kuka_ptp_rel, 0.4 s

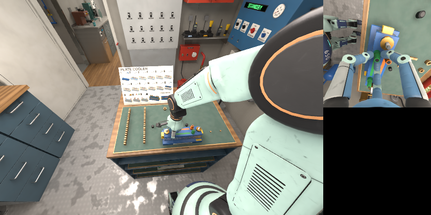R joints -18 12 129 -2 36 36, 345 110 120, 0 0 -100, 96 -28 0, 20, tips 0 -18 146, 16 8 147, -16 9 147. Torso joints 321. Base. Head -5 49. Camera 46 204 680, 66 -5 -75, -8 -100 0

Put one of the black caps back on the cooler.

PTP_REL {A1 -0.03, A2 -0.89, A3 -0.28, A4 0.04, A5 1.14, A6 -0.03}
GRIP(30.4)
SET_thumb({thumb_x 0.0, thumb_y -1.4, thumb_z -0.1})
SET_index({index_x 0.4, index_y 0.8, index_z -0.2})
SET_middle({middle_x -1.1, middle_y -0.3, middle_z -0.2})
